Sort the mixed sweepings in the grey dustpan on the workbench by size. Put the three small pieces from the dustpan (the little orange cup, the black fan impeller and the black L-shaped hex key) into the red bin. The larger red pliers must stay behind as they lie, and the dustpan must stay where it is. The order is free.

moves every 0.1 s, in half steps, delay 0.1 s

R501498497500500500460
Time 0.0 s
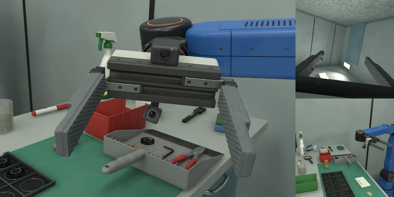C518 R501527302490516402600502490128

R502500506503502503460
R505506518509504507460
R507512536518506513460
R509520552525510516460
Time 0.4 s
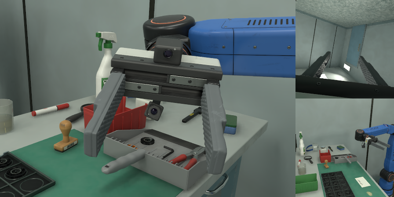C518 R501529306487521403599507488076

R510524565529512521460
R509526569532512522478
R507526570534514521500
R509524569534514521500
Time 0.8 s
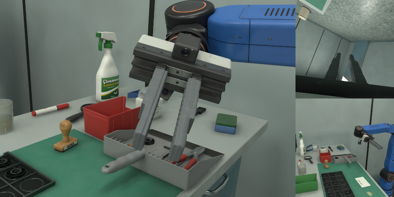C518 R503534320475538411595525483026

R510524571535512523500
R509526574535510523500
R509524574536510521500
R511524573537508518500
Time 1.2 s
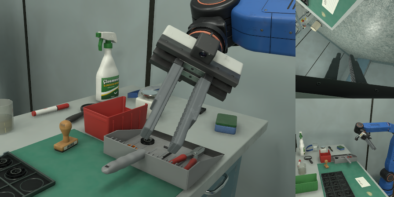C518 R505540336461552424589543484026

R511524573541506517500
R510524571541504517500
R510524571542502514500
R510524571541500512500
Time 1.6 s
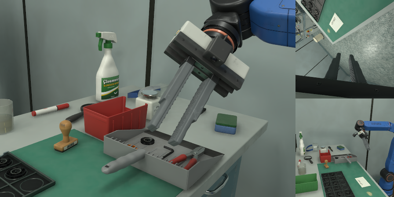C518 R507545351452565441583556495026

R510522571541500512500
R512522570541500512500
R513522572542498510500
R513522572542498510500
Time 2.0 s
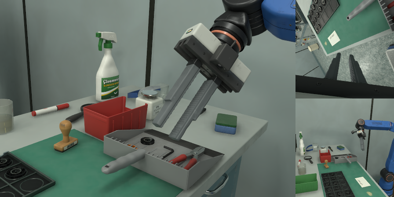C518 R509550366447575459578562513026

R513522572543496507500
R514520570543496505500
R512518570542494503500
R512518570544492503500
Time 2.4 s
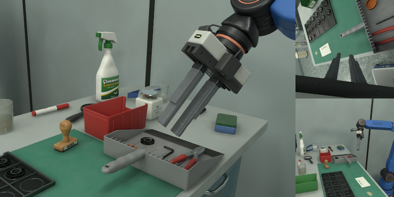C518 R512555380445581479574559533026

R512518570543492501500
R513518568542492499500
R513518568542490497500
R513516568542490497500
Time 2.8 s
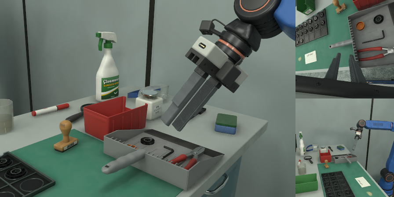C518 R515559395446584499571546554026

R513518568542492497500
R513522568542492497500
R510532571543490494500
R507540574543490494500
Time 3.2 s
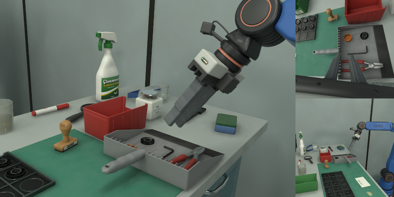C518 R517565409447583519567527569026

R504552573540490493500
R504562571536490493500
R501560559529492493500
R499544543521494494500
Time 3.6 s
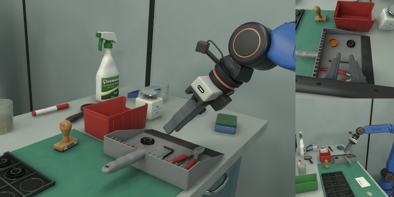C518 R518577424449579535562506578026

R500522523514498497500
R499510509
hold
hold
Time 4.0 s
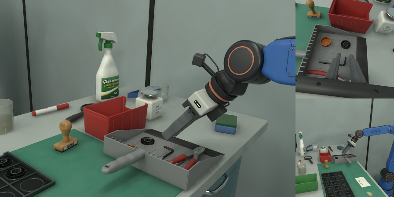C518 R518580427450577539561500579026

hold
hold
R501494497
R500492496
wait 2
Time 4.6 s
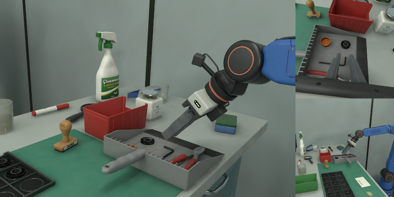C518 R518580427450577539562500579026

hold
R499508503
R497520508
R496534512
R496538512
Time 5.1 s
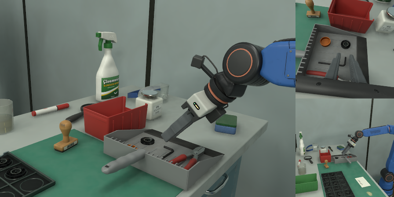C518 R517583428450577539561500579026

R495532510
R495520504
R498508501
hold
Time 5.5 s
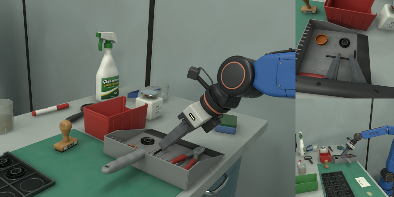C518 R516589430450577539561500579026

R499500498
hold
R499496498
R499480498
R499464498500504500500
R499462498500516500500
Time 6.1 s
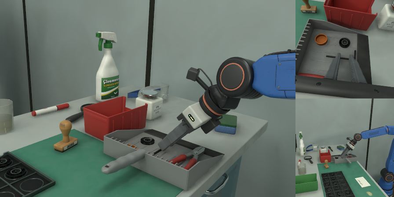C518 R516587430450577539562500579026

R500472500500528500500
R498482501500536500500
R498488501502540499500
R498492501502540499500
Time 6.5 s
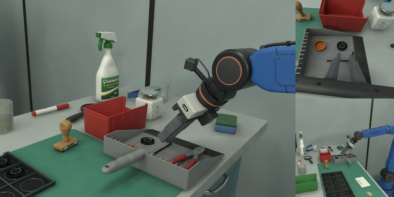C518 R516583431459577548576500565026

R500492500500540500500
R500494500500540500500
R500496500500540500500
R502496499500540500500
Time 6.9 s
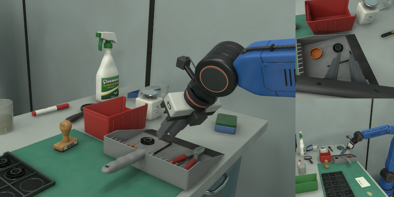C518 R515582431474577558591500541026

R502496499500540500500
R499496498500540500500
R501498497500540500500
R501498497500540500500
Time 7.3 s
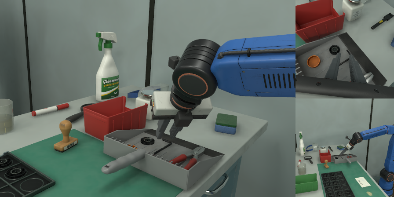C518 R515582431491577563599500514026

R500498496502540499500
R500496496502540499500
R500496496500538500500
R500498496500538500500
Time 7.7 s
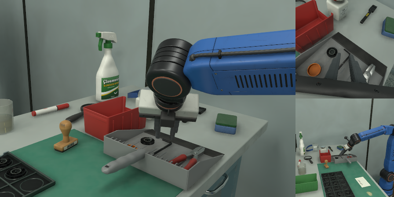C518 R516582431509577563599500486026

R500500494500540500500
R502498493499540498500
R502498495499540498500
R502500495502538499500
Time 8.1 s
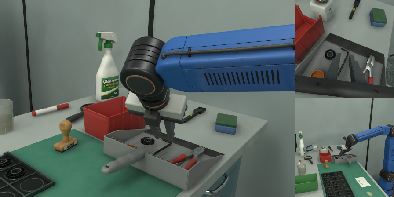C518 R516582430526577558591500460026

R500502496502534499500
R500500496500526500500
R501500497500518500500
hold
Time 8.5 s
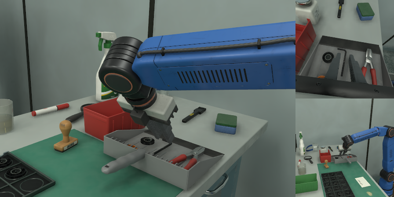C518 R516583429538577552581500441026

R501498497
hold
hold
R505510502
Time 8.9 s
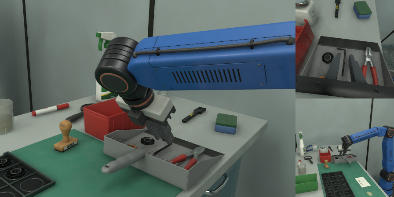C518 R516583429539577551579500439026

R509522507
R510526509
R507520506500502500500
R503510503
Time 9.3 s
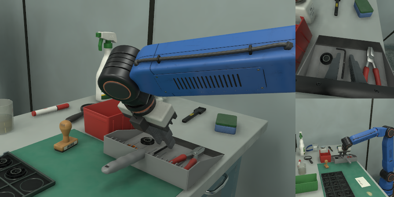C518 R517588431539577551579500439026

R502502499
hold
hold
R502498499500498500474
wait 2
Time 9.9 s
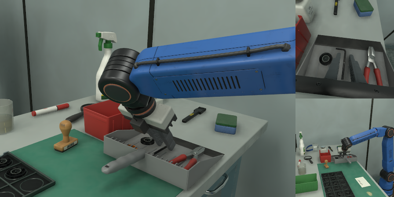C518 R517589431539577551579500439026

R499498498
hold
hold
hold
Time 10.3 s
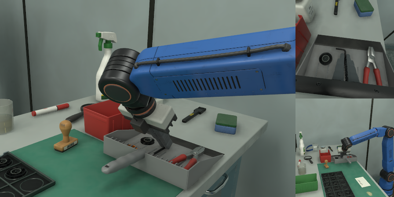C518 R517589431539577551579500439005

hold
R500488500
R500472500
R493448505
R482426515500498500500
R468416529500494500500
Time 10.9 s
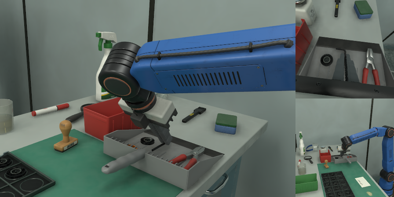C518 R516582432539577551579500439005

R458418542502492499500
R447428552502488499500
R436444561502486499500
R428462568502484499500
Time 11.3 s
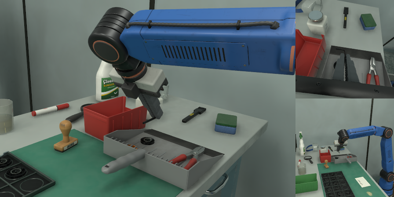C518 R507567441536577553583500444005

R423482572502484499500
R425492572503482501500
R430498568503482501500
R443496554504486500500
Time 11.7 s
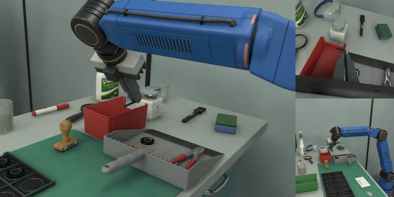C518 R491564456530577556589499454005

R459498539503490501500
R476496522503494501500
hold
hold
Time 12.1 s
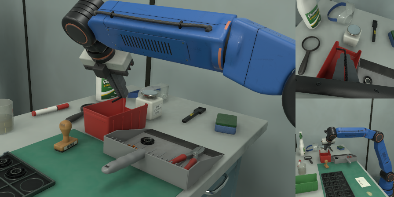C518 R484565463526577559591500459005

hold
hold
R504514500500502500500
R508534505500504500500
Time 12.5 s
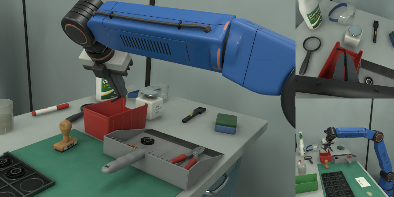C518 R484565463526576559591500459005

R510558509
R508572510
R508578510
R506572510
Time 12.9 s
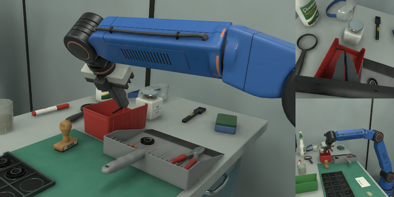C518 R485578465527576559591500458005

R505554509
R504534505500500500514
R503514501500500500511
hold
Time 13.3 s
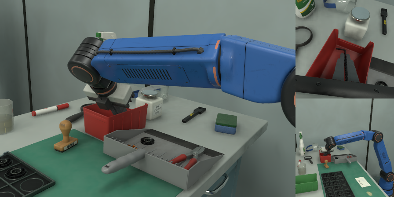C518 R486589467527576559591500458005

hold
hold
hold
hold
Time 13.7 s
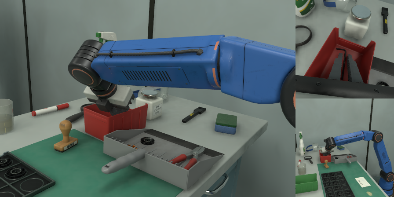C518 R486589467527576558591500458016

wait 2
R500476494
R498452490
R497422486
R495406482
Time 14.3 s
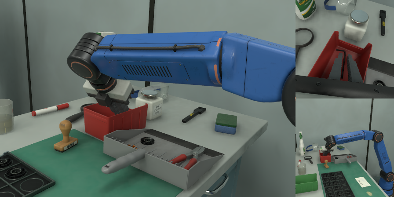C518 R486581466527576558591500458016

R501404476500490500500
R508418469500478500500
R518446468502466499500
R521474466502462499500
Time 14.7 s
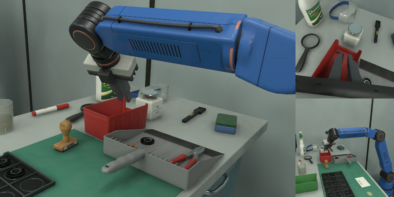C518 R487565461519576562596500470016

R525490469500460500500
R525494469501460502500
R525496469501458502500
R526498467500458500540
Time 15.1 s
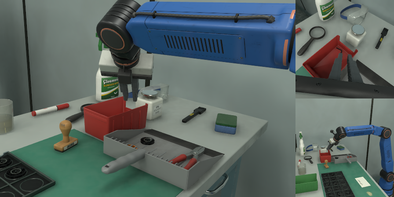C518 R492565455501576565600500499016

R524500467500460500500
R524504467500460500500
R523506465498460501500
R525510465498460501500
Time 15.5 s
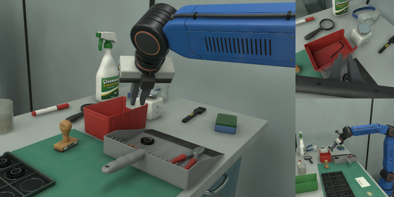C518 R497566448483576563596500527033

R523514465501460502500
R525518465501458502500
R525522465500458500500
R523524465500460500500
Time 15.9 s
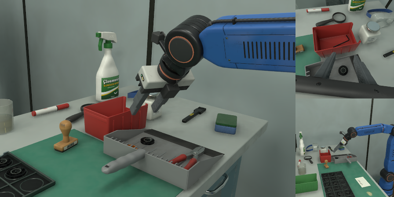C518 R502571442465576555584500554056

R517538472500464500500
R511550479500468500500
R503552490500480500500
R497538499500490500500
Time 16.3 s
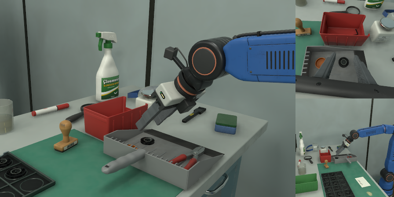C518 R504580438454575547571500570056

R496520501
R498504501
hold
hold
R500508500
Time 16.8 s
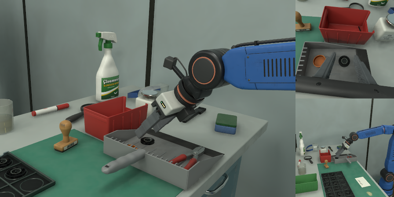C518 R503584438453576546570500571056

R497522503
R496528506
R495522504
R496510501
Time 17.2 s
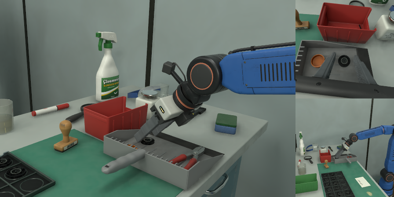C518 R503588439453576546570500571056

hold
hold
R499498498500500500460
R499498498500500500460
R499498498498500501460
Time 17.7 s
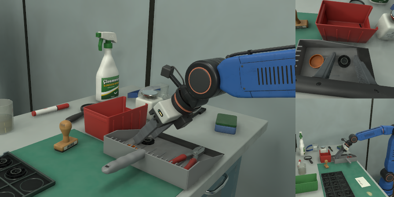C518 R502589440453575546570500571056

hold
R501498497500500500460
R500498496500500500490
R499488498498500501490
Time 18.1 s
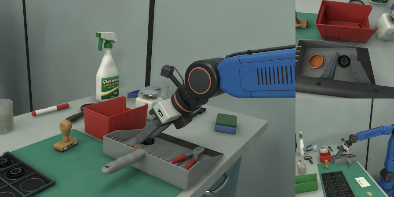C518 R502589440454575547570499571038

R499470498498500501490
R496444501
R490420508499498498500
R478410521499496498500
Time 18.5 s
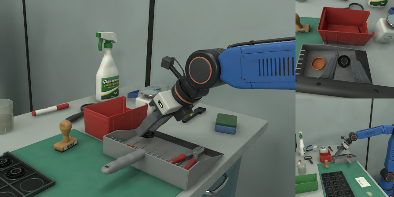C518 R501580440454576545570500571038

R466410534499496498500
R452426548499496498500
R438448562497494497500
R432470569497494497500
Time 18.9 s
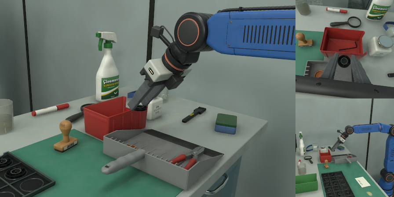C518 R492565450454578542568500574038

R434486568497494497500
R447494557499494498500
R460496541
R478494521501498502500
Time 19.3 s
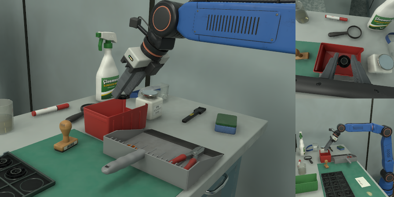C518 R481564462454580539565500576038

R490496508
hold
hold
hold
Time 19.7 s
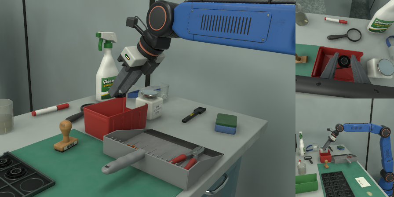C518 R480564464454580539565500576038

R500514500
R501534502500498500500
R498560505
R492572507
R490580506
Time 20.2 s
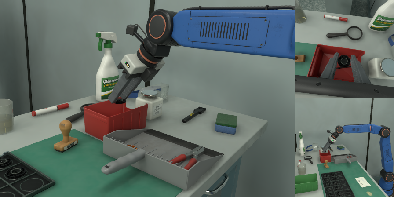C518 R479573465453580538564501577038

R490572506
R493552503
R494534502502500499514
R499514498502500499509
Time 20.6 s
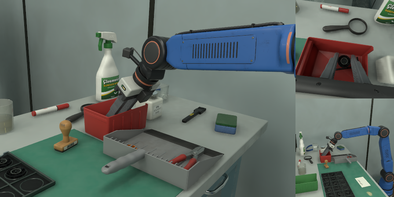C518 R477587466453580538564501577038

hold
hold
hold
hold
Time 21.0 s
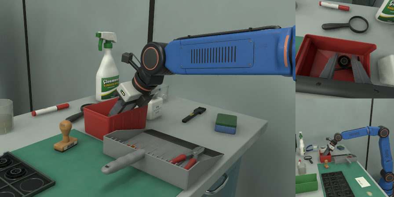C518 R477589466453580539564500577047

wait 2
R503478497
R506456493
R509426490500500500500
R511410485
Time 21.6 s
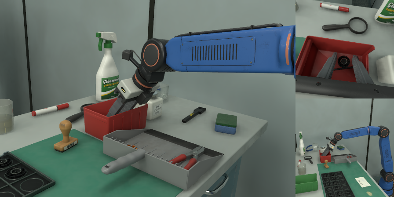C518 R478583466453580539564500577047

R519402476500492500500
R525412465500484500500
R530440454501474502500
R529470448501466502503
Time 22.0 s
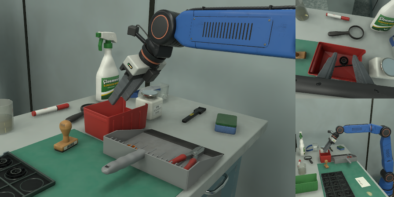C518 R482566461451580535558500581047

R530492444501462504500
R530500444500462504500
R532506443499462503500
R530510444501462502500
